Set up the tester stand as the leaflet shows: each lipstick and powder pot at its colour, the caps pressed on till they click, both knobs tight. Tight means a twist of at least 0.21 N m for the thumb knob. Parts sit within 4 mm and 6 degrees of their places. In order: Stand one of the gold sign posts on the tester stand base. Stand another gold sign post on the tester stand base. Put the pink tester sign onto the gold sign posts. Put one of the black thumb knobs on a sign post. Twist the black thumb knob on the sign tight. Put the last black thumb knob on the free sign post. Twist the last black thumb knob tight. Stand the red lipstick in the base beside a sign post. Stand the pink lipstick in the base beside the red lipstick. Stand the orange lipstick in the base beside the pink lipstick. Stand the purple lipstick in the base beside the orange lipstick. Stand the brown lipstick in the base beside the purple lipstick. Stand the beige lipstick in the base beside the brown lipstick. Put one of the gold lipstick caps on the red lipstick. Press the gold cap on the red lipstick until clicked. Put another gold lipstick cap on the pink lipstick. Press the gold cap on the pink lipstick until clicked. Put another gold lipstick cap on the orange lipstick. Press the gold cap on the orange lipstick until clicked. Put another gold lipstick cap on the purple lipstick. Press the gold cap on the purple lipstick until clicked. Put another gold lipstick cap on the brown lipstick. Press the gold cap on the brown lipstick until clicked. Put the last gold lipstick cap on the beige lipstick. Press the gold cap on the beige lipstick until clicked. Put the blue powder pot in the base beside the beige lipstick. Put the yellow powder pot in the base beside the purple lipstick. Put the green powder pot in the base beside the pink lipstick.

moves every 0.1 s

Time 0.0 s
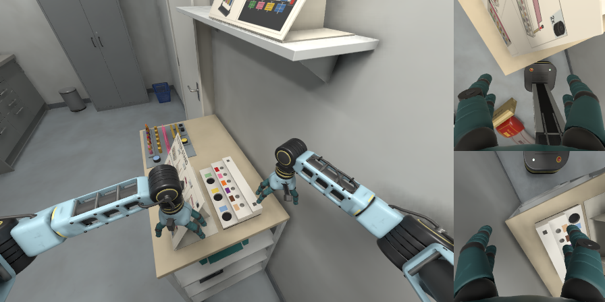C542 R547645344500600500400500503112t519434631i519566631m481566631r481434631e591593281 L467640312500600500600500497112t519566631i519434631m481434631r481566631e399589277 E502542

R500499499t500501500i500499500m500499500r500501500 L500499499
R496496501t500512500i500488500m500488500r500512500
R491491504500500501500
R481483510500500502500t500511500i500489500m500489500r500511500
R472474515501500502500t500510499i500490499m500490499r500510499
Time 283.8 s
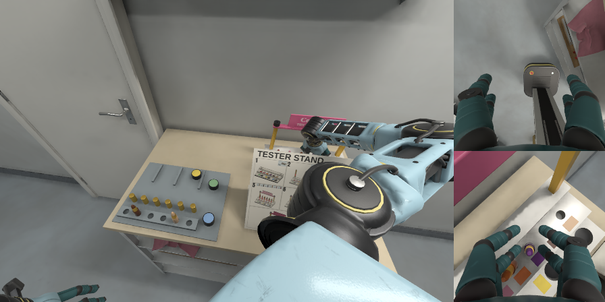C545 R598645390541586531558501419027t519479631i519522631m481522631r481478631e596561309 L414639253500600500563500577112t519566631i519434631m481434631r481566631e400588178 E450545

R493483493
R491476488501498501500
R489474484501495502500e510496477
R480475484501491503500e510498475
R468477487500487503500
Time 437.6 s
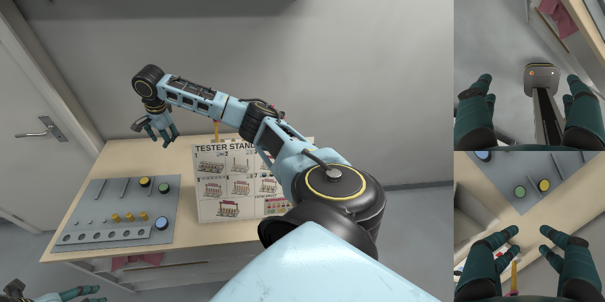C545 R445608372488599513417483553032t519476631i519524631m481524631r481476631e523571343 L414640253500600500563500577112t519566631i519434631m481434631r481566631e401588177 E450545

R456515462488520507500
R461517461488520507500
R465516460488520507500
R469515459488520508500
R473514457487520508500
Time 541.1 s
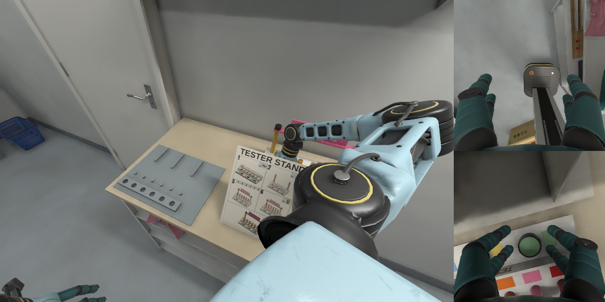C545 R554653361484597480423500563055t519464631i519536631m481536631r481465631e591555317 L414639253500600500563500577112t519566631i519434631m481434631r481566631e400588178 E450545

R484472516500500501500
R472471524
R458472528500500502500
R449472528
R442473523
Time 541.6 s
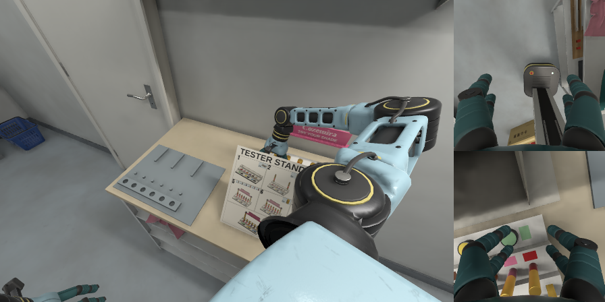C545 R542642371483596480422499563055t519464631i519536631m481536631r481465631e587556323 L414639253500600500563500577112t519566631i519434631m481434631r481566631e400588178 E450545

R439473518
R437474513
R436474509
R435475505501500499500e466501525
R434475500e466499524
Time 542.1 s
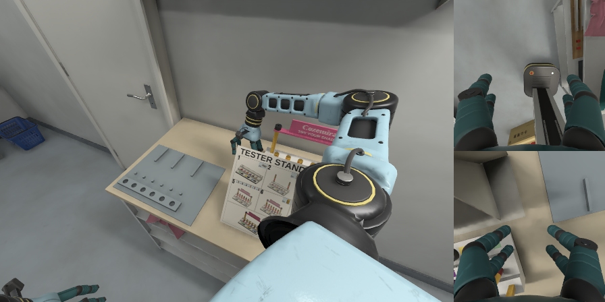C545 R519633377483596480423500563055t519464631i519536631m481536631r481465631e575558333 L414639253500600500563500577112t519566631i519434631m481434631r481566631e400588178 E450545

R435476494e465498522
R436477488500501500500e465498520
R437477481e466496518
R437478476500500500500
R438480473
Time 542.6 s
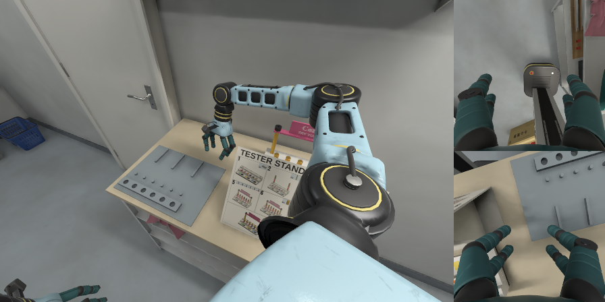C545 R492625373484597480423501564055t519464631i519536631m481536631r481465631e561558341 L414640253500600500563500577112t519566631i519434631m481434631r481566631e400588177 E450545

R438482472
R439486474
R441491476
R450497482
R461501488
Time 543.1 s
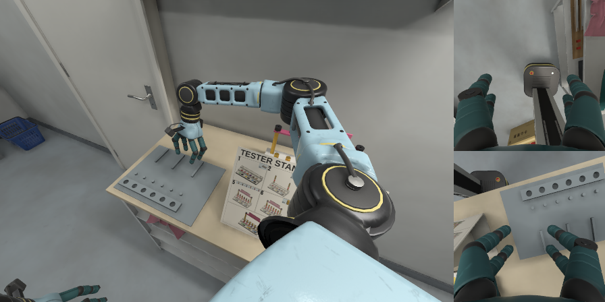C545 R467619364485597480423501563055t519464631i519536631m481536631r481465631e544557346 L414640253500600500563500577112t519566631i519434631m481434631r481566631e400588177 E450545

R477502494
hold
hold
R500499499
hold
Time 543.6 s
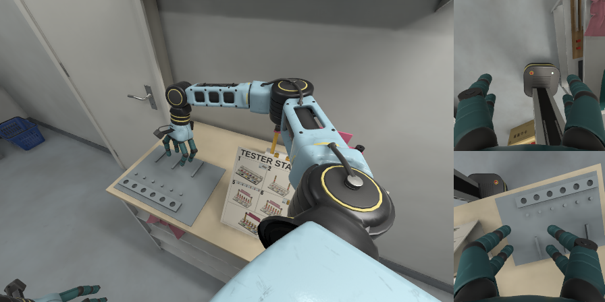C545 R459619362484597480423501563055t519464631i519536631m481536631r481465631e539558346 L414640253500600500563500577112t519566631i519434631m481434631r481566631e400588177 E450545

hold
hold
hold
hold
hold
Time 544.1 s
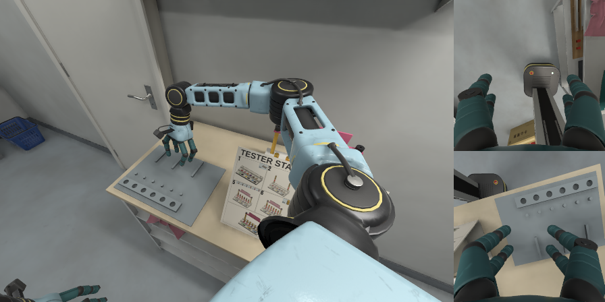C545 R459619362484597480423500563055t519464631i519536631m481536631r481465631e539558346 L414640253500600500563500577112t519566631i519434631m481434631r481566631e401588177 E450545

hold
hold
hold
hold
hold
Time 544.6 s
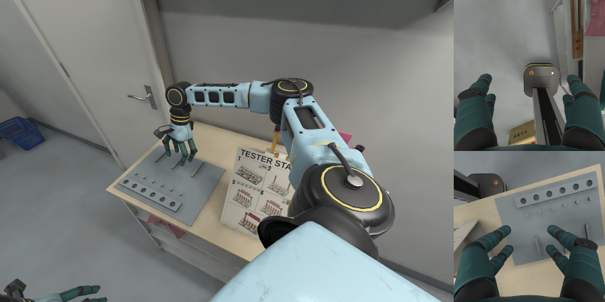C545 R459619362484597480423500563055t519464631i519536631m481536631r481465631e539558346 L414640253500600500563500577112t519566631i519434631m481434631r481566631e400588177 E450545

done
